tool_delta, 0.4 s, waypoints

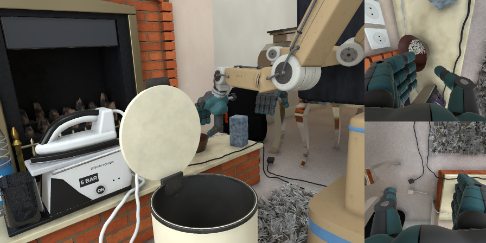R 464 270 1326, 0 100 -1, -80 0 -60, 156, tips 0 -96 181, 43 93 184, 14 93 184, -14 93 184, -43 93 184. L 86 300 1140, -29 86 42, 48 51 -71, 49, tips 0 39 180, 43 -36 183, 14 -36 183, -14 -36 183, -43 -36 183. Camera 443, -2 23 97, 100 7 0

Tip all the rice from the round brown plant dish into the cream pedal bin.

R499500521 L499510519500500500501t500500501i500499500m500499500r500499500l500499500
